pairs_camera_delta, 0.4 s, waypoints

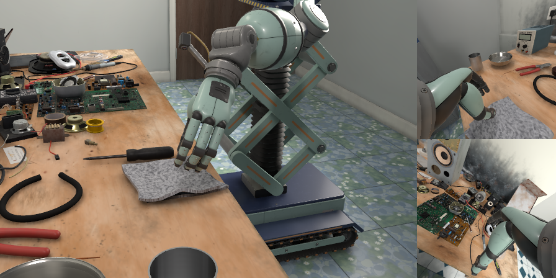R -220 -467 1346, -2 91 41, -95 10 -28, 96, tips 15 -12 123, 21 106 124, 4 106 125, -13 107 122. L -42 24 733, -42 86 29, -8 -35 93, 41, tips 15 -19 124, 21 -75 126, 4 -75 125, -13 -75 122. Camera 404, 2 -91 -41

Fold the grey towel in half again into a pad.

R: position x=+0 y=+0 z=+0 | L: position x=-15 y=+19 z=+2 rotation rx=+2.1 ry=-15.9 rz=+0.6 grip=+1 thumb thumb_x=+0 thumb_y=+0 thumb_z=+0 index index_x=+0 index_y=+0 index_z=+0 middle middle_x=+1 middle_y=+0 middle_z=+0 ring ring_x=+0 ring_y=+0 ring_z=+0
